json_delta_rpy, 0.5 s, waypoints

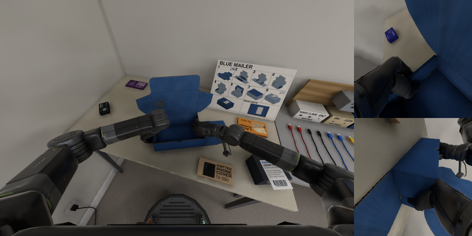R 495 -117 840, 81 10 -57, -14 99 -2, 0, tips 16 38 124, 22 50 126, 4 50 124, -13 49 122, -29 49 109. L 447 131 825, 17 -20 -97, -10 -98 19, 5, tips 19 -27 122, 19 -48 125, 4 -46 125, -13 -47 121, -27 -49 109. Base. Head 0 49. Camera 79 1 1409, 64 0 -76, 0 -100 0

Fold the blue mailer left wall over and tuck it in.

{"right": {"position": {"x": -0.2, "y": -1.5, "z": -7.7}, "rotation": {"roll": 0.3, "pitch": -1.2, "yaw": 0.3}, "thumb": {"thumb_x": 0.0, "thumb_y": 26.0, "thumb_z": -12.0}, "index": {"index_x": -2.8, "index_y": -13.4, "index_z": -6.0}, "middle": {"middle_x": 1.0, "middle_y": -5.0, "middle_z": -3.0}, "ring": {"ring_x": 0.6, "ring_y": -3.3, "ring_z": -1.7}, "little": {"little_x": 1.0, "little_y": -1.0, "little_z": 0.0}}, "left": {"position": {"x": -1.0, "y": -9.4, "z": -0.2}, "rotation": {"roll": 8.9, "pitch": -4.5, "yaw": -5.2}, "grip": 0.00, "thumb": {"thumb_x": -2.5, "thumb_y": -1.0, "thumb_z": 0.4}, "index": {"index_x": 0.6, "index_y": 7.7, "index_z": -3.1}, "middle": {"middle_x": 1.1, "middle_y": 1.6, "middle_z": -0.6}, "ring": {"ring_x": 0.0, "ring_y": -0.7, "ring_z": -0.1}, "little": {"little_x": 0.0, "little_y": -0.7, "little_z": 0.0}}, "head": {"pan": 0.1, "tilt": 0.0}}
